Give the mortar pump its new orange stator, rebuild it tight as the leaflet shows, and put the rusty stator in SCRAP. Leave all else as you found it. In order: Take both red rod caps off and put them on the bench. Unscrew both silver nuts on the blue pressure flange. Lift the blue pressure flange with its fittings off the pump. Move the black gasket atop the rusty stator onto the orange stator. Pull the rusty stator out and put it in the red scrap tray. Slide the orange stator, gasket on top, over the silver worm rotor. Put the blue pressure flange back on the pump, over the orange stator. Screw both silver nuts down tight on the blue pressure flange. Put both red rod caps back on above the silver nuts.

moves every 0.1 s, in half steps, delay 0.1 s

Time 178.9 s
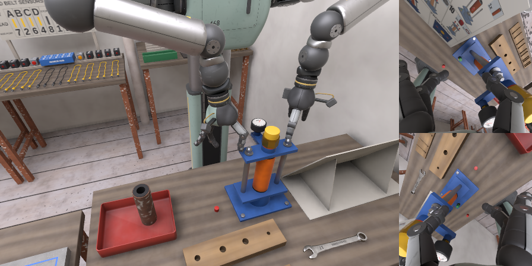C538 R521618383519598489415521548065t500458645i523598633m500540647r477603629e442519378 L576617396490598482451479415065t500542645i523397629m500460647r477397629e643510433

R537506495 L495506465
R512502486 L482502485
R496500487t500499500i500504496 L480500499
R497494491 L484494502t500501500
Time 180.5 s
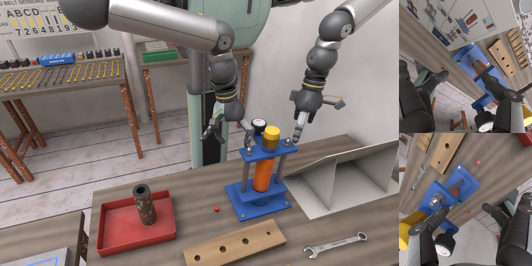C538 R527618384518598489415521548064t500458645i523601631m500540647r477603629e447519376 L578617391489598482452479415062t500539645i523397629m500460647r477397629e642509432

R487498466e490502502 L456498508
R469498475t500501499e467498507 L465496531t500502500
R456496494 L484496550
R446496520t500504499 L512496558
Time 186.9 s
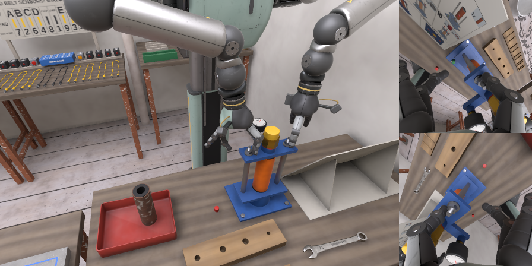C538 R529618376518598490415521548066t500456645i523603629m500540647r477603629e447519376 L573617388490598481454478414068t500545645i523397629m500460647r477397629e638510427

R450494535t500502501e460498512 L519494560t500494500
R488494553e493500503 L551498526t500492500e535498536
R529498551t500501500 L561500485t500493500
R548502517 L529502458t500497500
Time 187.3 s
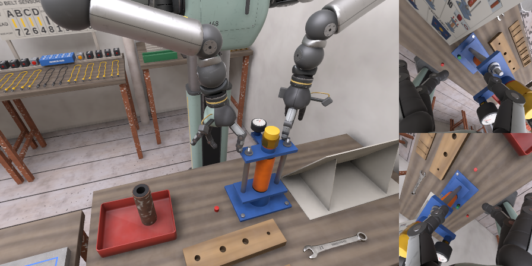C538 R519618382519598489415522548065t500457645i523603629m500540647r477603629e440518378 L573617397490598482452479415068t500545645i523397629m500460647r477397629e642510432

R545504482 L489504454
R522500463 L460502472
R499498464 L454498495
R478496470 L461494520
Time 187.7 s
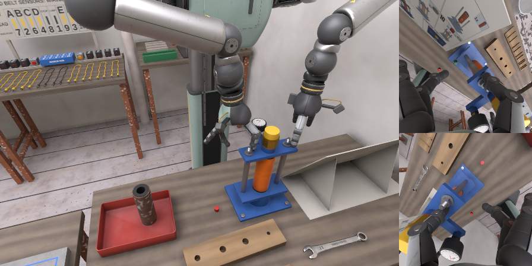C538 R530618381518598490415521548065t500458645i523603629m500540647r477603629e449518376 L575618389490598482452479415064t500542645i523397629m500460647r477397629e640510429

R462498484 L469496542
R448498506t500504500 L496498554
R451496531t500506499 L524498556t500492500
R486496553t500507499 L551498524t500491500e537496538
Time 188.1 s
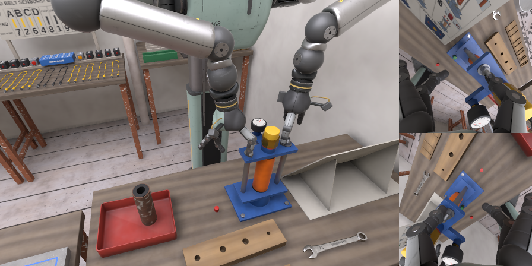C538 R521618377518598490415521548068t500455645i523603629m500540647r477603629e440518378 L569617395490598482452479415071t500548645i523397629m500460647r477397629e640510429

R525498552t500503500e532496491 L557498482t500492500
R550500520t500500501e553494486 L527500455t500498500
R553502484t500499500 L487504450t500501500
R526502463t500499500 L462502470
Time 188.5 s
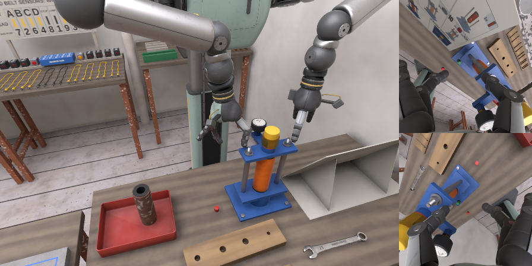C538 R526618385519598489415521548064t500459645i523603629m500540647r477603629e446518377 L578617393490598482452479415063t500540645i523397629m500460647r477397629e643510433

R495500463 L456498499
R474496472 L462496525
R460496486 L471496542
R448496508t500504500 L498496556
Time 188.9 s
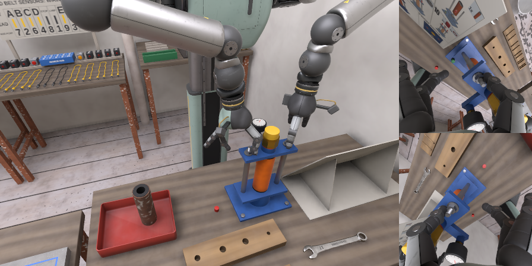C538 R528618377518598490415521548068t500455645i523603629m500540647r477603629e448518376 L571617389490598482453479414069t500546645i523397629m500460647r477397629e637510427

R453496531t500506500 L524496554t500493500
R486498553 L551498522t500491500
R527498552t500503500 L558500480
R549502522t500501500e555494486 L527502455t500498500
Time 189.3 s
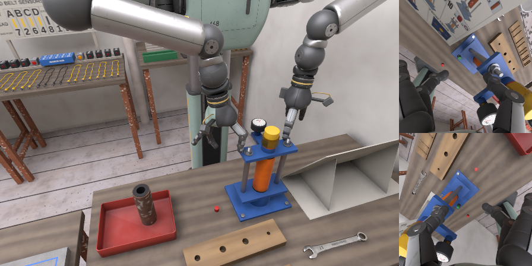C538 R520618381519598489415522548065t500458645i523603629m500540647r477603629e441518378 L573617397490598482452479415066t500543645i523397629m500460647r477397629e642510432

R551502481t500499500e550496489 L487502452t500501500e470496469
R524500463t500499500e521500495 L462500472
R493498465 L456498499
R472498474 L462498525
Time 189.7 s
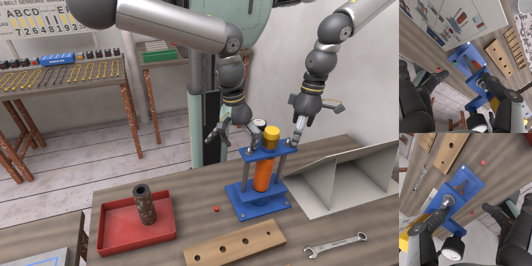C538 R530618379518598490415521548066t500457645i523603629m500540647r477603629e449518376 L574617388490598482452479415064t500542645i523397629m500460647r477397629e638510428

R462496486 L473496543
R450496507t500505500 L498496554t500496500
R451498531t500507500 L524498554t500492500
R486498553t500507500 L551500524t500490500
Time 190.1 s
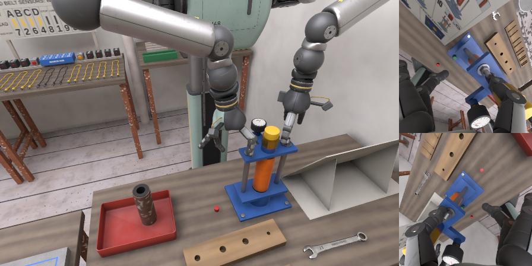C538 R523618376518598490415521548069t500453645i523603629m500540647r477603629e443518378 L569617393489598482452479415072t500550645i523397629m500460647r477397629e638510428

R524498556t500503500 L561500485t500492499
R529500537t500501500 L544500478t500498500
Rt500499500 Lt500501500
hold
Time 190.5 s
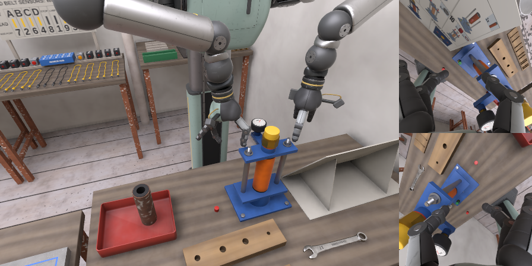C538 R525618386518598489415521548064t500459645i523603629m500540647r477603629e445518377 L580617394489598482452479415063t500541645i523397629m500460647r477397629e645511435

hold
hold
L500498502
R513500494 L494500489
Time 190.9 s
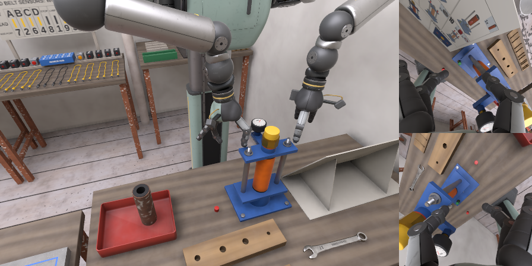C538 R524618386519598490415521548064t500458645i523603629m500540647r477603629e445518377 L579617394490598482452479415064t500542645i523397629m500460647r477397629e645511435

R535500479 L478502468e472496470
R535500467 L465502466
R512500461 L460500486
R487500468 L462498512
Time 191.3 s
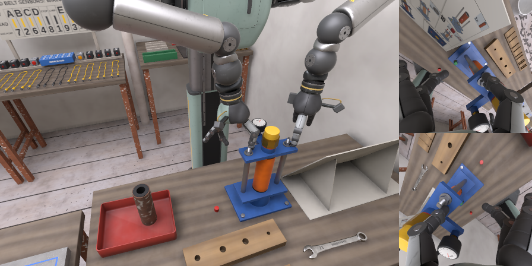C538 R529618382518598490415521548064t500458645i523603629m500540647r477603629e450518376 L575617389490598482452479415065t500542645i523397629m500460647r477397629e640510430

R467498477 L467496533
R462496482e466492509 L470496540
R473496488t500504500 L477496533t500493500
R499496494t500505500 L487496506t500492500
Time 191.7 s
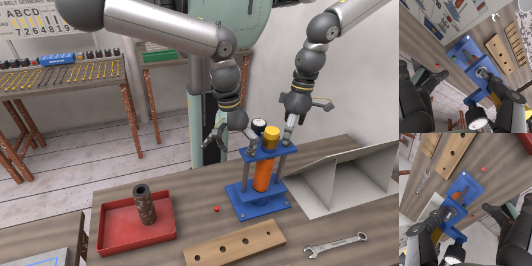C538 R526618375519598490415521548068t500454645i523603629m500540647r477603629e445518377 L569617392490598482452479415071t500548645i523397629m500460647r477397629e637510426

R529498496t500502500 L498498475t500496500
R535500499 L503502468t500499500
R520500501
R504498503 L500498498
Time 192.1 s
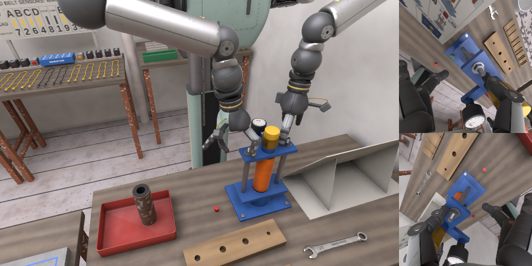C538 R529618374518598490415521548064t500458645i523603629m500540647r477603629e448518376 L567617389490598482452479415064t500542645i523397629m500460647r477397629e635511425

hold
hold
hold
hold
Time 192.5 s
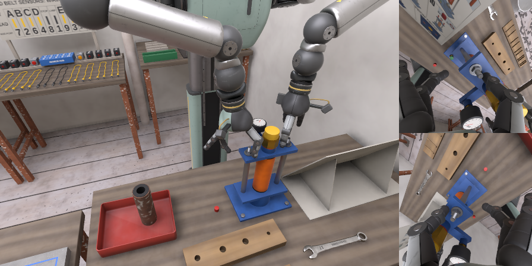C538 R529618374518598490415521548064t500458645i523603629m500540647r477603629e449517376 L567617389490598482452479415064t500542645i523397629m500460647r477397629e635510425

R500500500 L502502498
R500500500
hold
hold
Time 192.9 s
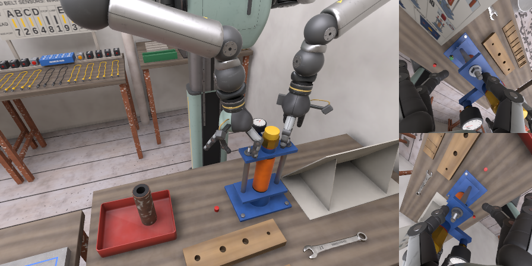C538 R529618373518598490415521548064t500458645i523603629m500540647r477603629e448518376 L567617388490598482452479415064t500542645i523397629m500460647r477397629e635511425

R502494502506506499500t500501500m500498500 L500494500503492505500t500498500m500502500
R506490501512512498500t500505500m500495500 L501490496509482509500t500495500m500505500e505498505
R508492499515514496500t500508500m500491500 L501492492510478512500t500492500m500509500
R508496501515514496500t500511500m500489500 L501496492510480512500t500489500m500511500
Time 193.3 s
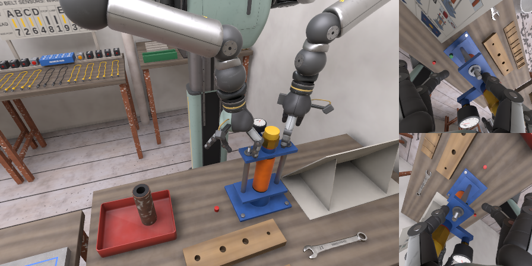C538 R530617374519598493417519553062t500459645i523603629m500539647r477603629e448518376 L567616388488598484458481411062t500540645i523397629m500461647r477397629e636510425

R506498501515514496500t500512500m500488500 L501498494510480512500t500488500m500512500
R506496501516514498500t500512500m500489500 L501494494510478512500t500488500m500511500
R506496501516514498500t500506499i500498502m500491498r500499501 L501494494510478512500t500495499i500501501m500507498r500502501
R508496503515514496500t500501500i500500501m500499500r500499500 L503496496510480512500t500490496i500505504m500516494r500505504
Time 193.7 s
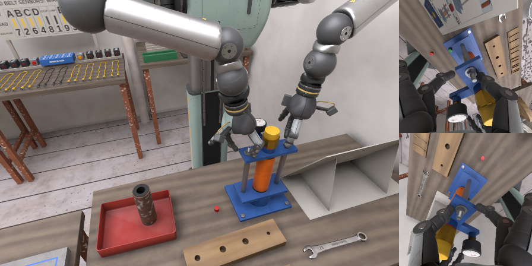C538 R531617373521598503424514563037t500471645i523603629m500526647r477603629e447519376 L567615386481598490475485404038t500530645i523397629m500474647r477397629e638512427

R508496501515514496500t500502500m500500501r500499500 L503498496511480510500t500483493i500506505m500526489r500506505
R512494502515514496500t500506499i500499501m500491498r500499500 L501496492511478510500t500482493i500506505m500527488r500506505
R514494504515514496500t500515496i500496503m500476492r500497503 L503496490510478512500i500506505r500506505
R515496506515516496500t500522491i500494505m500463483 L505496491508480513500t500484495i500506505m500528488r500507505
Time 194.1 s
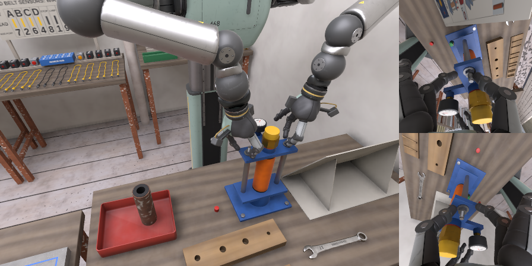C538 R532616373523596512432507573033t500476645i523602630m500527647r477601630e446522376 L567614384474596495493493400010t500518641i523403634m500490641r477404634e641516429

R521496505515516494500t500518493i500492506m500465485r500494505 L505500495508480511500t500507505i500493495m500485508r500493494
R526496504515514494500t500492503i500504497m500497500r500503498 L505502493508480511500t500509505m500482508
R530494504509508493500t500486505i500506495 L505504497505488507500t500512506m500480508
Rt500482506m500498500 Lt500505502m500490503
